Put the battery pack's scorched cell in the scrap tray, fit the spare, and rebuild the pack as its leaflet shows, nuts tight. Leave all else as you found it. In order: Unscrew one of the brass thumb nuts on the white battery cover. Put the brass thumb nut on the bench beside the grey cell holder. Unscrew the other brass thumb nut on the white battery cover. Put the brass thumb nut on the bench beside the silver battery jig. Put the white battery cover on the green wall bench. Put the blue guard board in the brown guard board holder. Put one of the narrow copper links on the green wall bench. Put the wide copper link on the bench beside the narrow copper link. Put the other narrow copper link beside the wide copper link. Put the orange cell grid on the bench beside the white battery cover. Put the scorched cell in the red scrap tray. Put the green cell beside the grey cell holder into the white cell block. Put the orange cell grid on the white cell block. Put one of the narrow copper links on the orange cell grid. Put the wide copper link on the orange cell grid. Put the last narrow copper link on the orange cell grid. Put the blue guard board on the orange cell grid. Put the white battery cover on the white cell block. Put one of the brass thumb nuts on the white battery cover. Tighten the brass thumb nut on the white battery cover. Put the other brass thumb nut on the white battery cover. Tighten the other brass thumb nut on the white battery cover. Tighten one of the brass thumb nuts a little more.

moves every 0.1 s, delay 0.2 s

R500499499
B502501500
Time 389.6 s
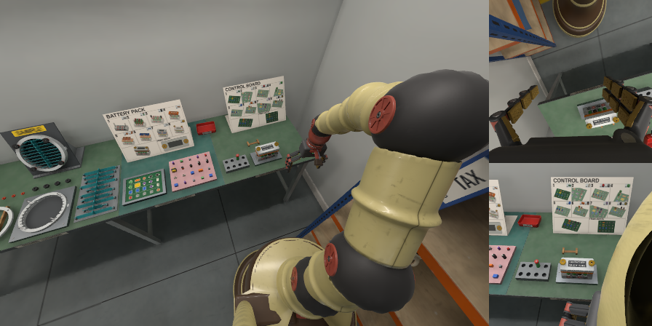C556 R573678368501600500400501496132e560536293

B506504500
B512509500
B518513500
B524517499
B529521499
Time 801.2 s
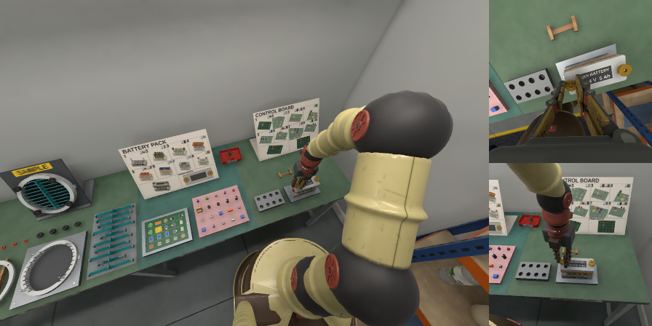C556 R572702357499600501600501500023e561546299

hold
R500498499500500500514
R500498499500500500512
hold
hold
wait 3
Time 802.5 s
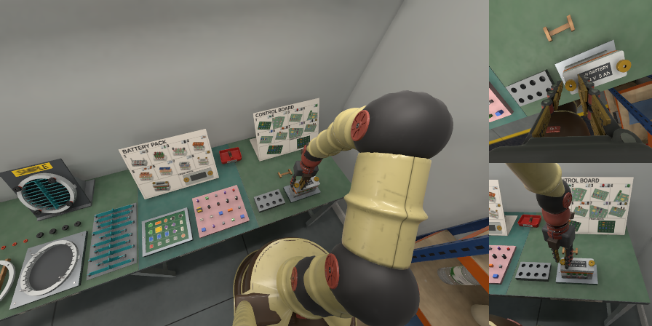C556 R572702357499600501600501504035e561546299

R500498499500452500500
R500498499500447500500
R500499499500446500500
R500499499500446500500
R500499499500446500500
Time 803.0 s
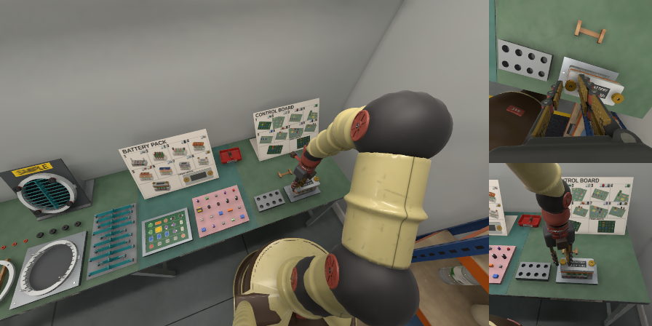C556 R572702357499600500566500575035e560546299

R501498499500446500500
R501498498500446500500
R501498498500446500500
R501499498500446500500
R501499499500446500500
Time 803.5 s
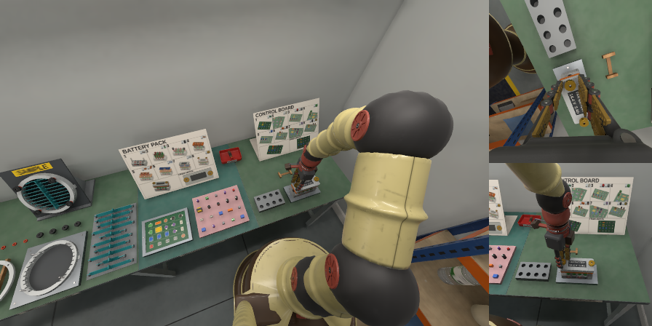C556 R572702358500600499477501597035e561546299

R501499499500446500500
R501499500500446500500
R500498500500446500500
R500498500500446500500
R500498499500446500500
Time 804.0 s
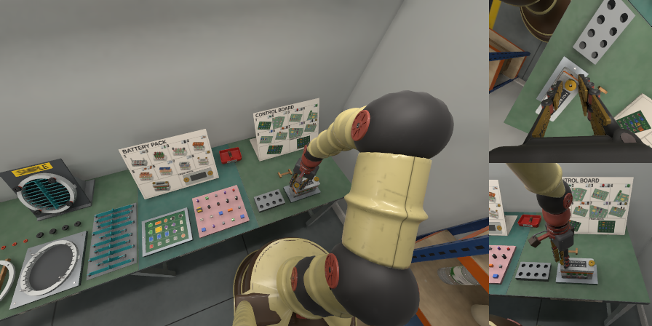C556 R572702359500600499408501538035e561546299

R501499499500446500500
R501498499500446500500
R500498499500446500500
R500498499500446500500
R500499499500446500500
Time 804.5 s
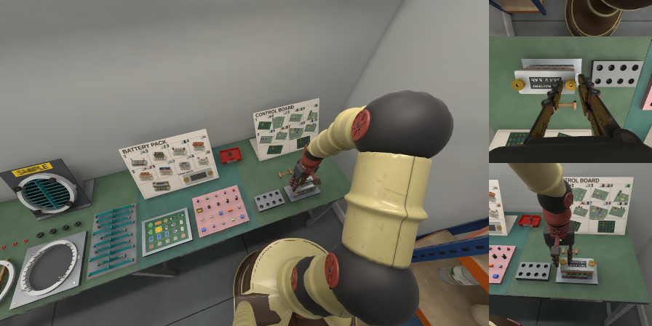C556 R571702358501600500415500447035e561546299

R500499499500446500500
R500499499501446500500
R500499499501446500500
R500499499500446500500
R500498500500446500500
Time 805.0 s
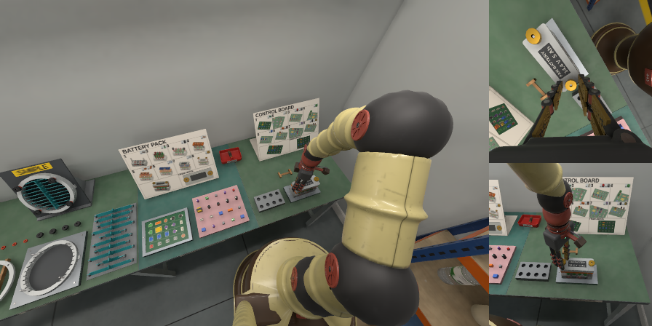C556 R571702357500600501494501400035e561546299

R500498500500446500500
R500499499500447500500
R500499498500455500500
R500499499501466500500
R500498499501481500500
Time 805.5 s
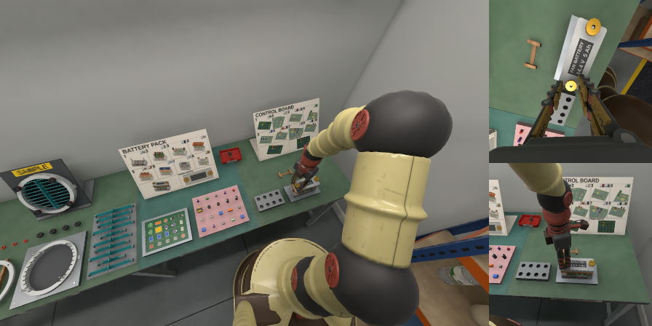C556 R571702357500600500575500434035e561547300

R500499499500492500500
hold
R500499499
hold
hold
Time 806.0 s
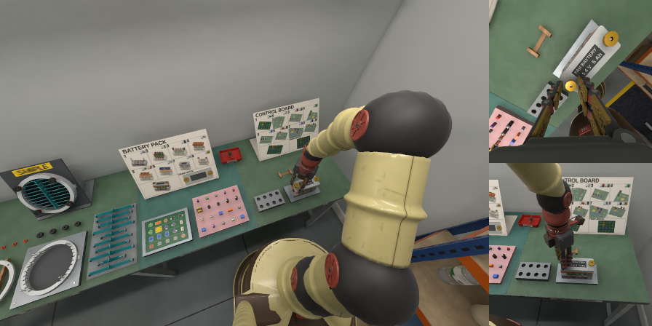C556 R571702357500600501586501448035e561547299

R500498499500500500480
hold
hold
hold
hold
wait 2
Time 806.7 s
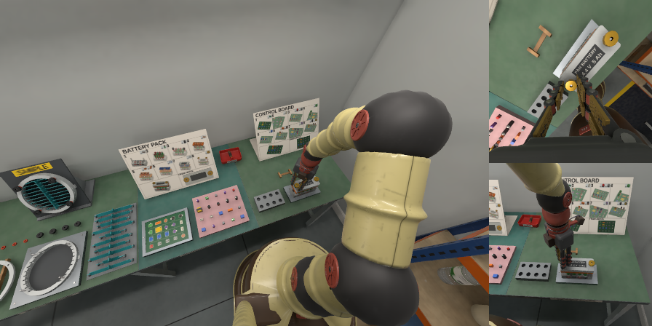C556 R571702357500600500585500448024e561546299

hold
hold
hold
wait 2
R500499499500511500500
R501499499500524500500
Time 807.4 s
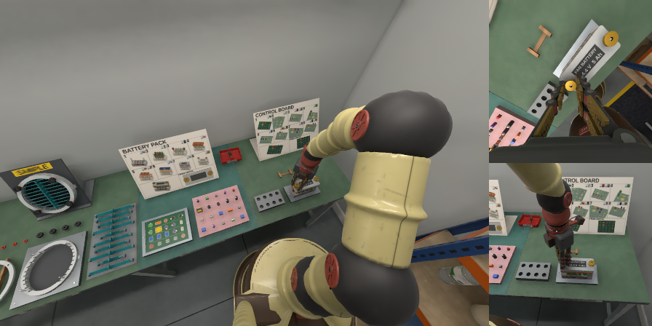C556 R571702357500600501586501448023e561546299

R501499499500538500500
R501499499500547500500
R501499499500552500500
R501498499500552500500
R500498499500552500500
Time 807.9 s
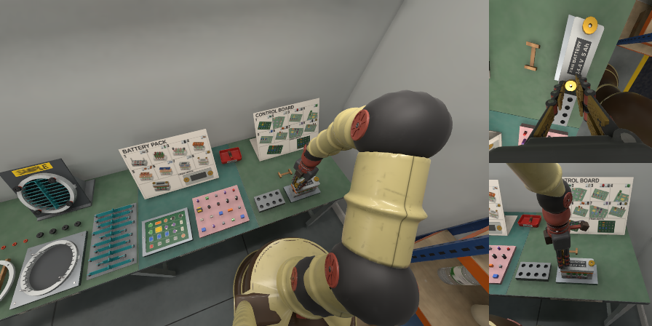C556 R571702357500600501544501410023e561547300

R500498499500553500500
R500499499500553500500
R500499499500553500500
R500499499500552500500
R500499498500551500500
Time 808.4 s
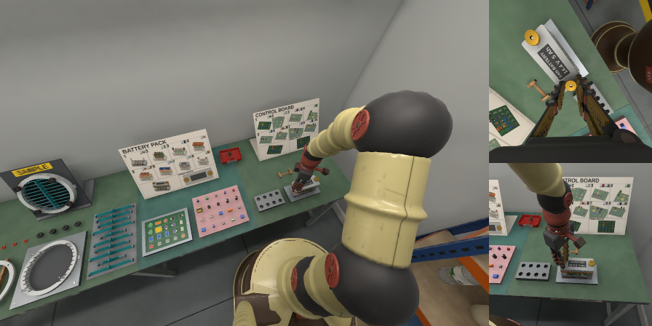C556 R571702358501600500455501411023e561547300

R500499498500543500500
R499499498500533500500
R499499499500520500500
R499499499500509500500
hold
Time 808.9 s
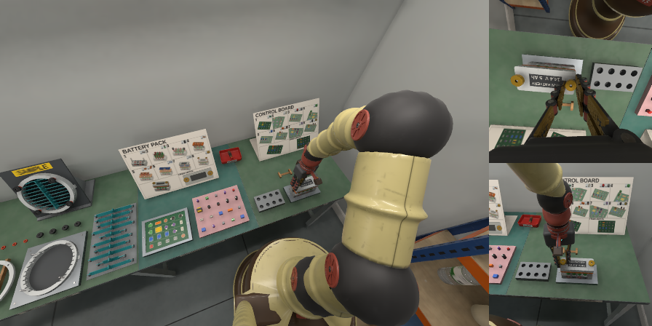C556 R571702358501600500407501464023e561546299

hold
R500498499500509500500
R500498499500518500500
R500498498500528500500
R500498498500535500500
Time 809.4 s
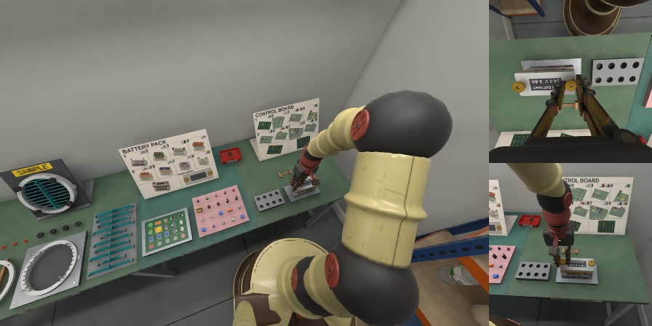C556 R571702358501600500403501475023e561547299

R500499498500540500500
R500498498500540500500
R500498499500533500500
R501498500500525500500
R501498500500515500500
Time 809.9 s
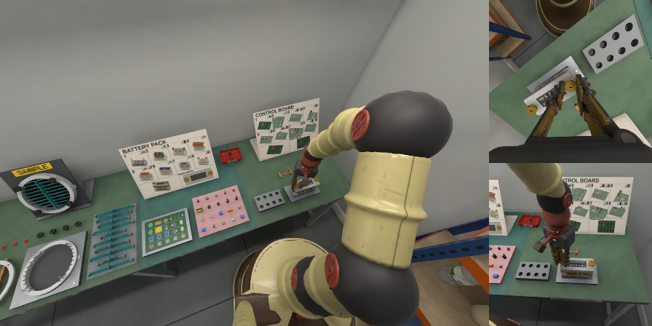C556 R571702358501600499406501535023e561547299

R501498500501508500500
hold
hold
R501498500500508500500
R501498500500517500500
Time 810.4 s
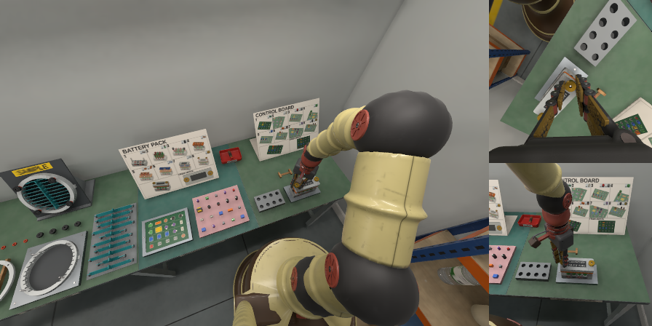C556 R571702358500600499414501551023e561547300

R501498500500526500500
R501498500500531500500
R501498500501530500500
R501498500501524499500
R500497499500515500500
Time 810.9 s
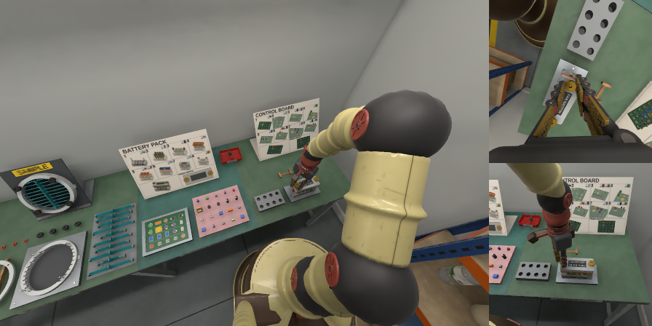C556 R572702358500600498437501577024e561547300

R499497499500506500500
hold
hold
R499497499500508500500
R499497499500516500500
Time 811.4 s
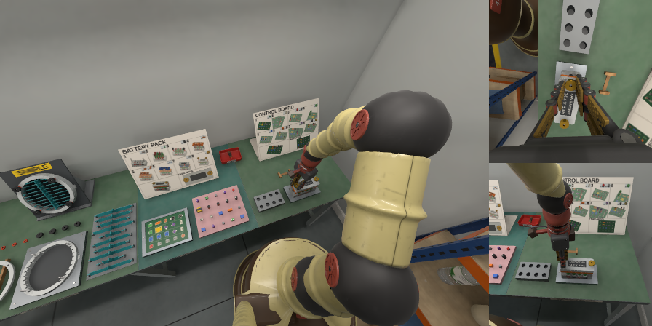C556 R572702358500600499451501587023e560547300

R499497499500524500500
R499497499501528500500
R500497500501526500500
R500497500500521500500
R501497500500513500500
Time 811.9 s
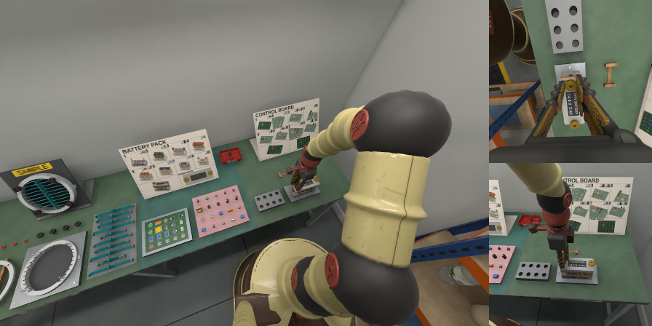C556 R572702358500600499483501599023e560547299

hold
hold
R501498499500508500500
R500498499500516500500
R500498499500525500500
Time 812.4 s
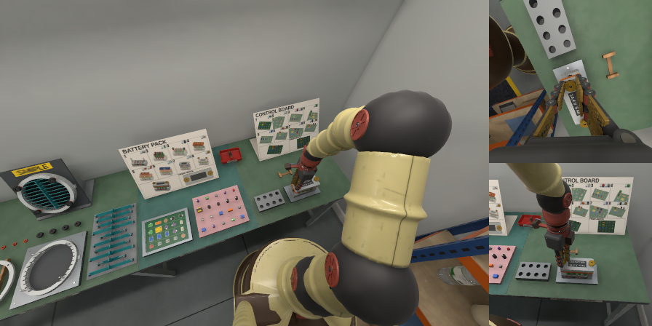C556 R572702358500600499498501600023e561547300

R500498499500529500500
R501498499500528500500
R500498499501521500500
R499498499501512500500
R499497500500506500500
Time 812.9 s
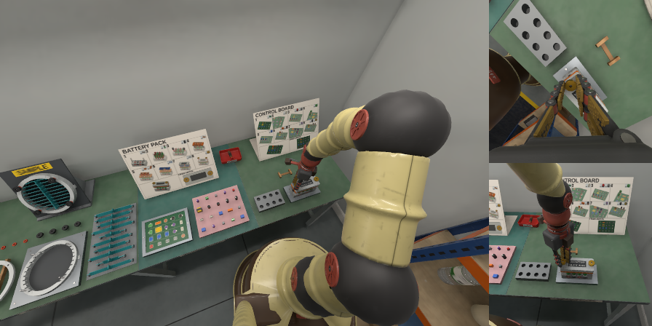C556 R572702358499600499539501592023e561547300

hold
hold
R500498499
hold
hold
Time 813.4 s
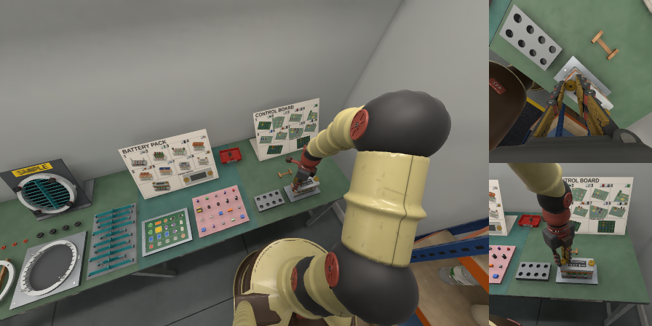C556 R572702358499600499546501589023e560547300

R500497499500507500500
R500497500500515500500
R500497500500524500500
R500497500501529500500
R500497499501527500500
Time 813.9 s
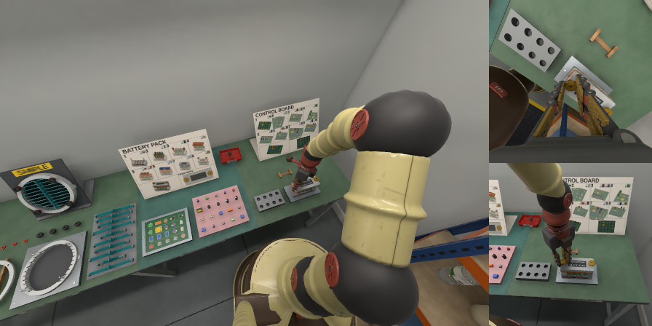C556 R572702357499600499557501582023e561547300

R501497499500521500500
R500497499500513500500
hold
hold
R500497499500501500500
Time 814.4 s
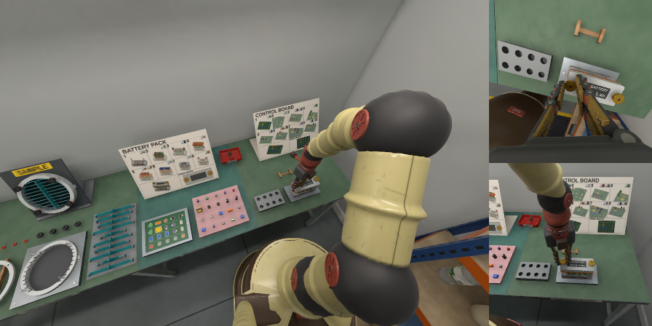C556 R572702357499600500581501558024e561547300

hold
hold
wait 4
R500496499500506500500
R500496499500513500500
R500496500500517500500
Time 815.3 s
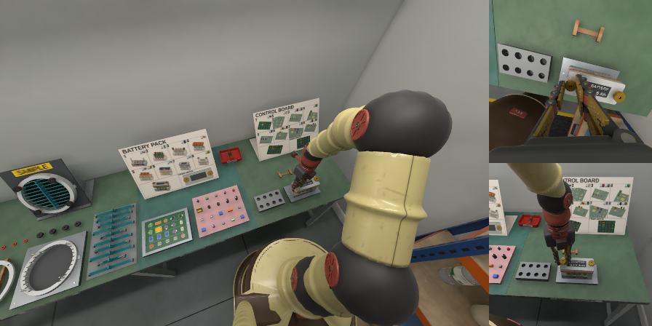C556 R572702357499600500582501557023e561547300

R500496500500517499500
R500497500500512500500
hold
R500497499501502500500
hold
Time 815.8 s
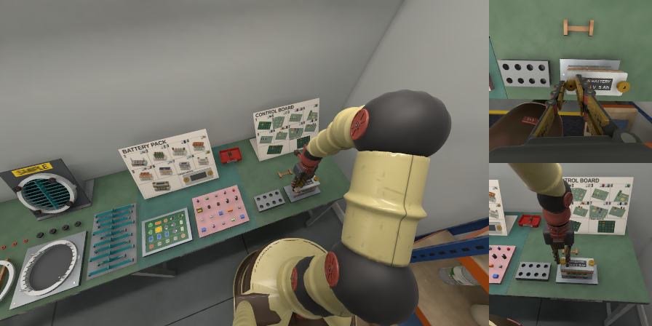C556 R572702357499600499593501536023e561547300

hold
R500497499500500500514
R500497499500500500513
hold
hold
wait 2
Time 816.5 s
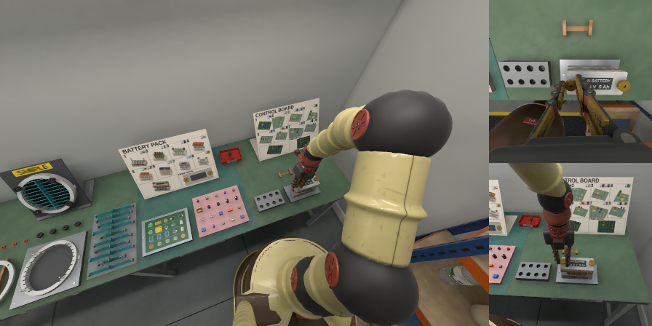C556 R572702357499600500593501536024e561546300

hold
hold
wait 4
R501500499
hold
hold
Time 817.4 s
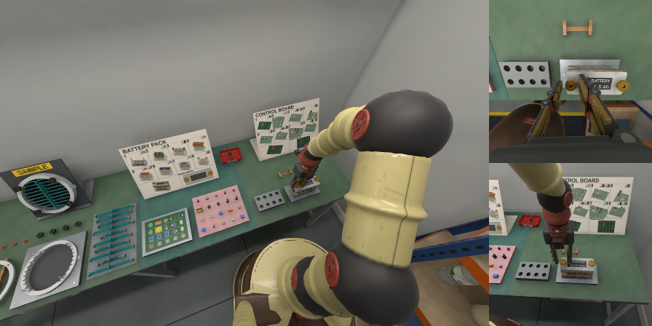C556 R572702357499600500593501536036e561546300

hold
R500493499
R500489499
R501487499500499500500
R503489500500496500500
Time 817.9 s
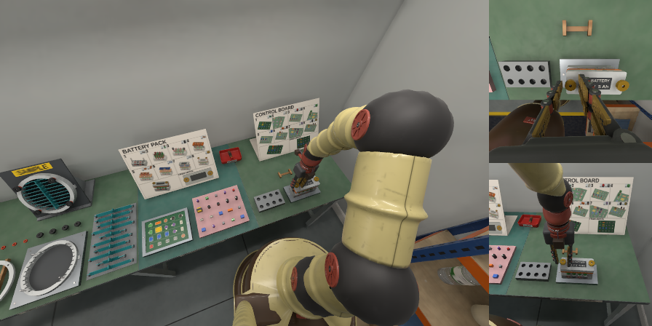C556 R572700357499600500593501536036e561546298

R508491502500492500500
R512494503500487500500
R515496504500483500500
R517496505500481500500
R518496505500480500500
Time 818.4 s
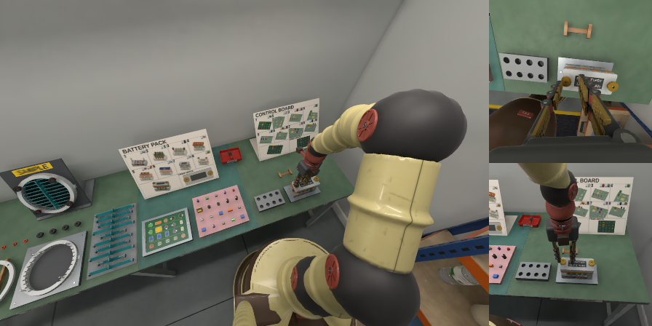C556 R576697359499600500586501551036e562545297

R517497504500480500500
R517498503501481499500
R516498504501481499500
R517498504500482500500
R517498505500482500500
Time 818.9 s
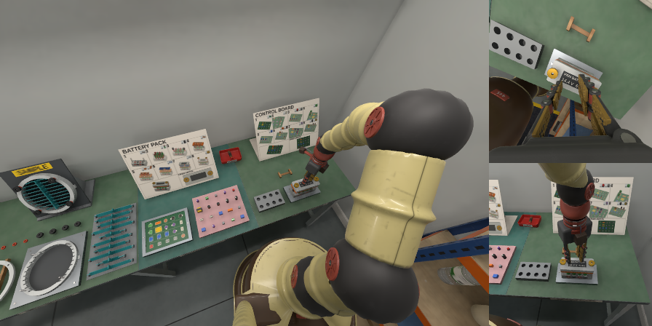C556 R585696362499600500563501577036e566545299

R516499505500483500500
R516498504500483499500
R516499503500484499500
R516499504500484500500
R515500504500485500500
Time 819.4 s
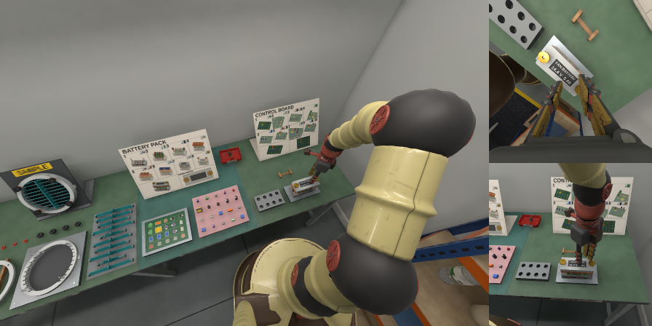C556 R593696365499600499537501593036e569547301

R513501504501486500500
R509503501501490499500
R505505500500495499500
R502506500500498499500
R500507500
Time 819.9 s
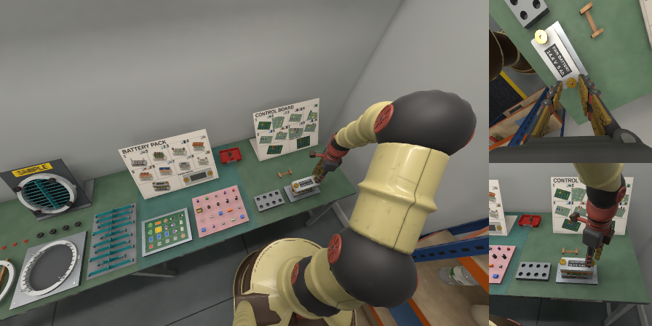C556 R599698367499600499518501598036e573549303

R499507499
R499506499
R499504499
hold
hold
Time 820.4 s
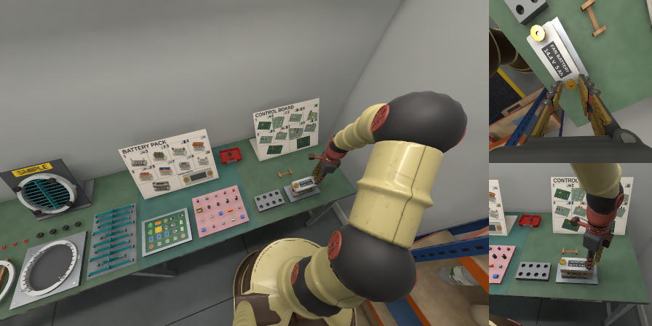C556 R599702367500600499517501598036e574551306

R500499499
hold
hold
hold
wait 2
R498498499
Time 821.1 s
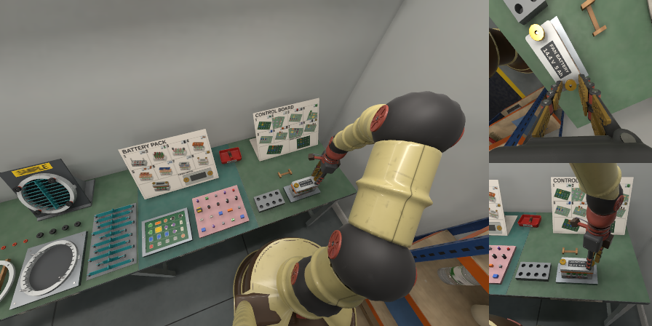C556 R599702367500600499517501598036e574551306

hold
R499498499
hold
hold
R499498499500500500464
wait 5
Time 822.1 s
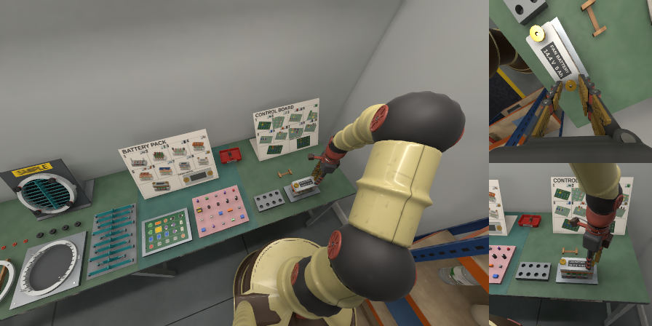C556 R599702367500600499517501598035e573551306

hold
hold
hold
hold
hold
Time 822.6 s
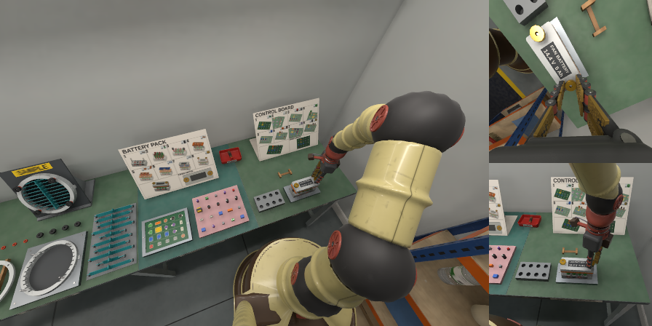C556 R599702367500600499517501598024e573551306

hold
R500499499500509500500
R500499499500519500500
R500498499500524500500
R500498499500524500500
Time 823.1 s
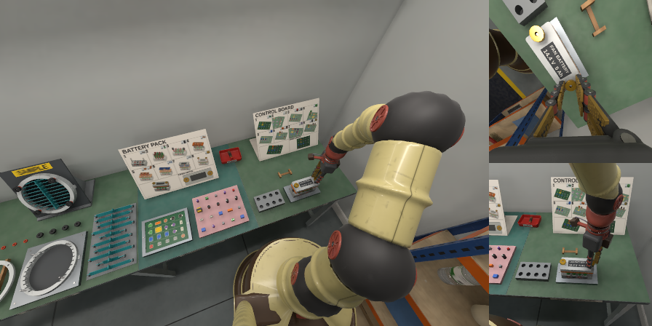C556 R599702367499600499525501597023e574551306

R500498499500516500500
R500497498500508500500
R500497498
hold
hold
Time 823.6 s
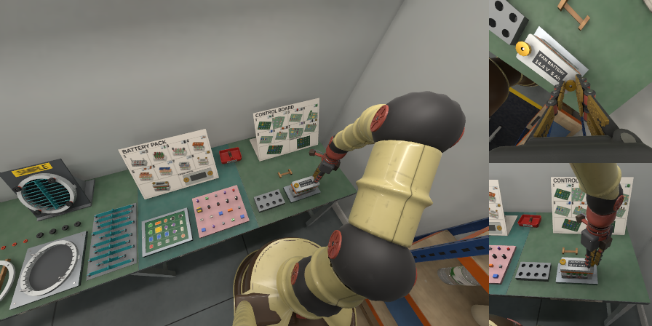C556 R599702366499600500549501587023e574551305

R500497499500510500500
R500497499500519500500
R500497499500525500500
R500497499500524500500
R500497498500516500500
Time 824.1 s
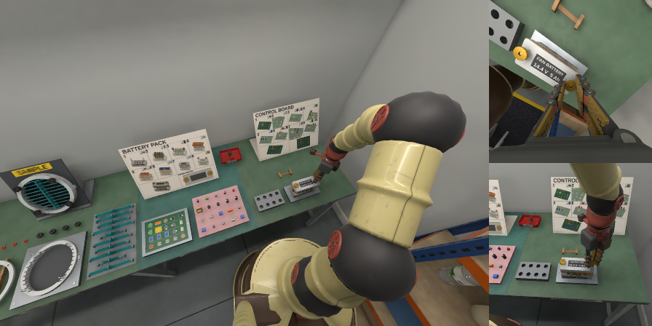C556 R599702366499600500563501578023e574551305

R500497498500508500500
hold
hold
R499497498499511500500
R500497498499520500500
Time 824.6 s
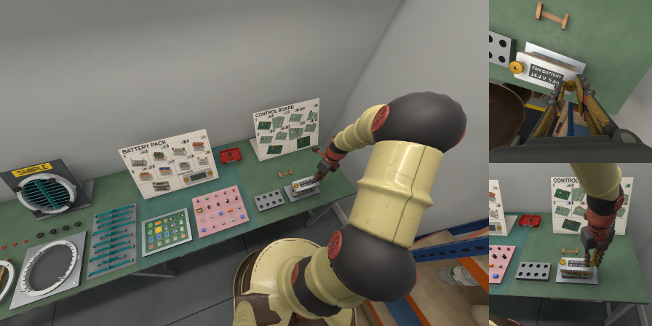C556 R599702366499600500576501565023e574551305

R500497499499525500500
R500497499500524500500
R500497499500517500500
R500497498500509500500
hold
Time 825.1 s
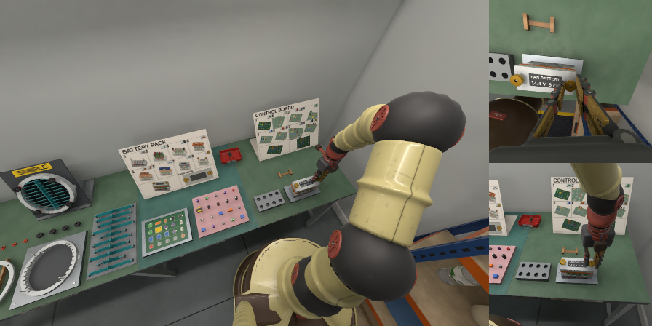C556 R599702366499600500592501539023e574551305

hold
R500497499500512500500
R500497499500521500500
R500497499500526500500
R500497499500523499500
